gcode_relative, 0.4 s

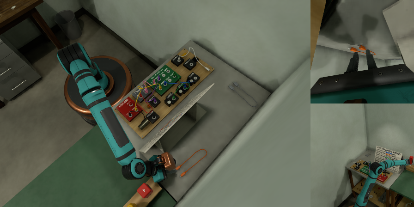R 969 103 25, 33 68 -65, -94 30 -17, 23. Camera 1059 23 1019, -39 18 -90, 55 84 -7

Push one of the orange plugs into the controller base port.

G91 G1 X4.7 Y6.6 Z-4.9 A1.7 B-1.1 C0.0 S22.8
